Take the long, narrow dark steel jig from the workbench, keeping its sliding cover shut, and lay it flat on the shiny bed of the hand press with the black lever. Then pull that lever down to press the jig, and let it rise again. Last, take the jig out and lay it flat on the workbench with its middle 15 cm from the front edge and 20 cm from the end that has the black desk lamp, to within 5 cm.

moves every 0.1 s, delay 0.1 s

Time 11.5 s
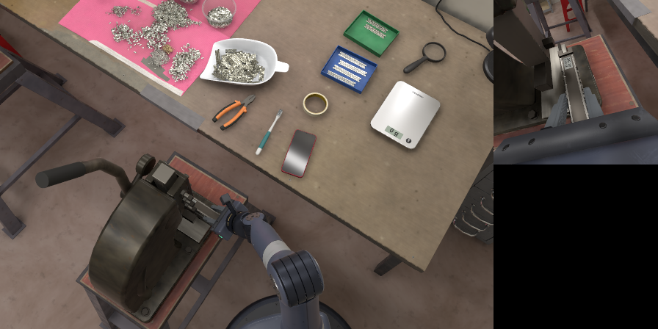C568 R470874362440570539555500584032e525765294

R482502484500500500500
R485500485500500500500
R486500486
R487502490
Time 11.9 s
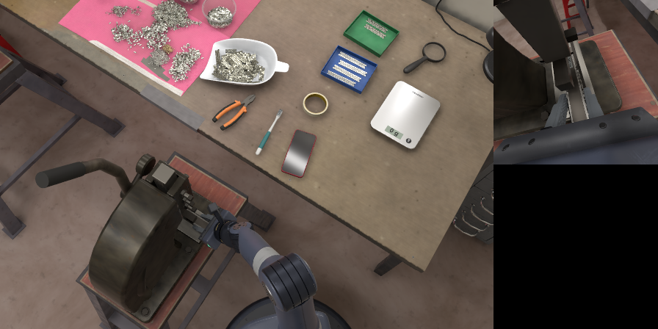C568 R462876356441571539555500584032e521765292

R489504497
R491505503
R492505505
R492503504502499504500
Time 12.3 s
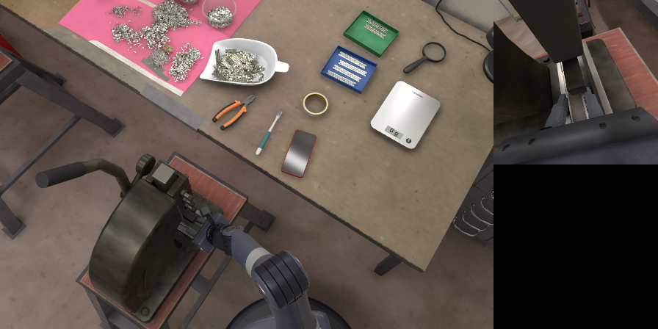C568 R457879355441571539555500584032e517766294

R493500503504499507500
R494498503506500510500
R493498505507500512500
R492499506508500513500
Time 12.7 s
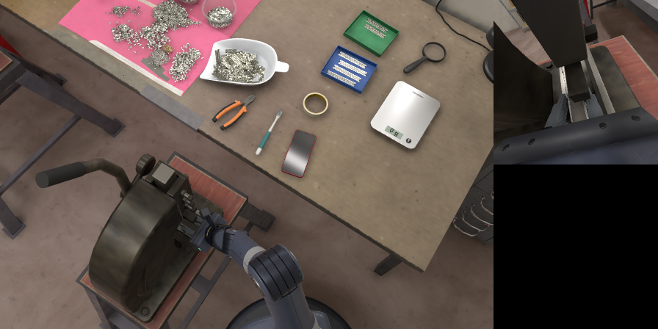C568 R454880357434562543554500584032e515769298

R491499506508500514500
R493499505507500512500
R496498504505500508500
R497499502503500506500
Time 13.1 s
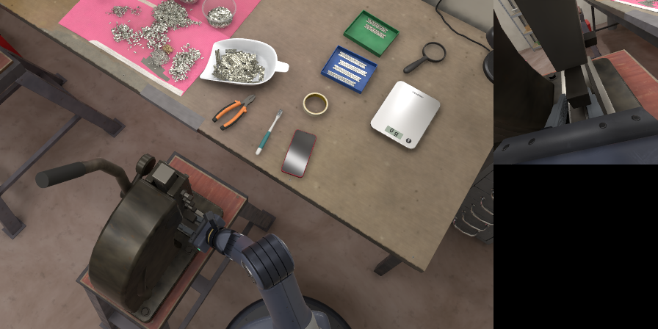C568 R451879359426546548555500584032e511773304

hold
hold
R500499500501500502500
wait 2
R499500500500500501515
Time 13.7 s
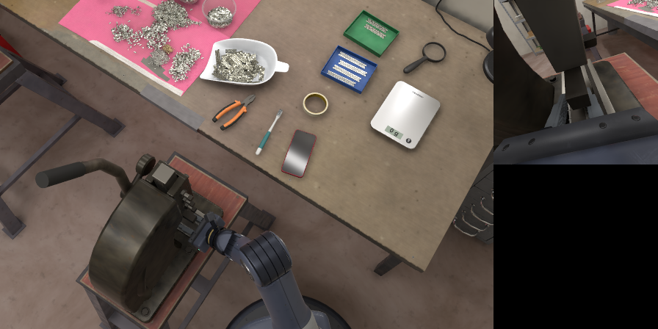C568 R450879360424543549555500584032e510775306

R500500500500500501505
hold
R501500499
R504498497
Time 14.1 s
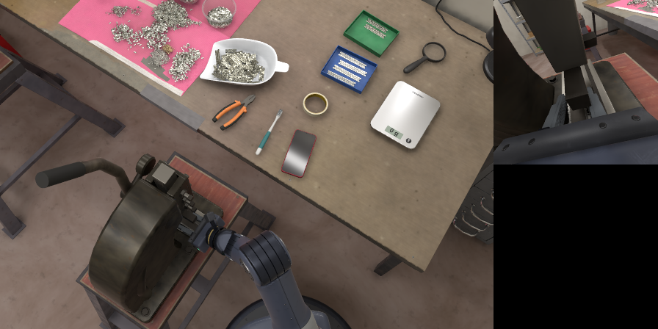C568 R450879360424543549555500584037e510775307

R509495494
R518490488500500499500
R528486482499500498500
R533479479
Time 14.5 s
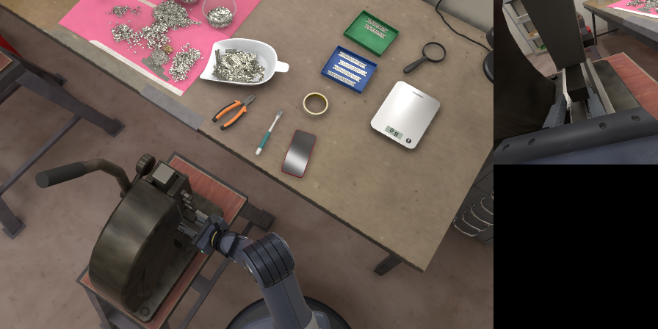C568 R454877357424543549555500584037e513772304

R533471479499500499500
R526462483499500499500
R516455488499500499500
R508453492
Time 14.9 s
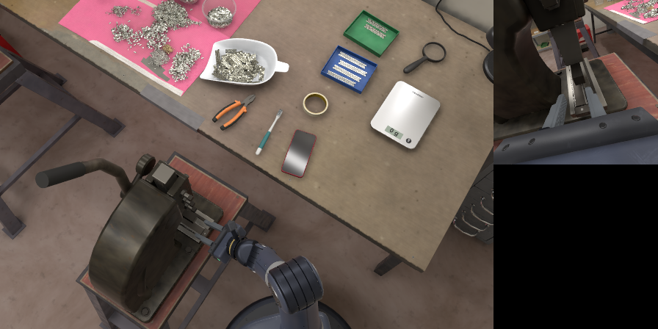C568 R467865348425545549555500584037e526762287

R505452494
R502453495501500500500
R499455495501500501500
R497455495501500502500
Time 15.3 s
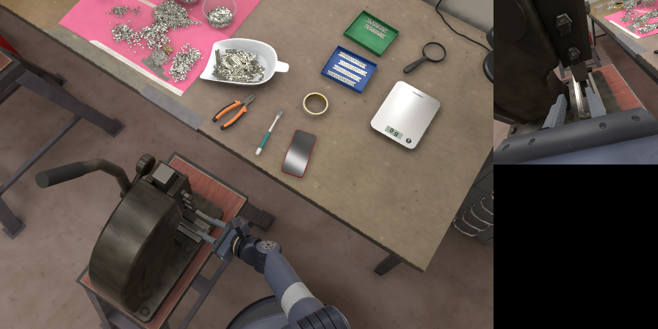C568 R469845345425546549554500584037e538758263

R496453495501500502500
R494450494502500503500
R492449493502500504500
R491448494502500503500
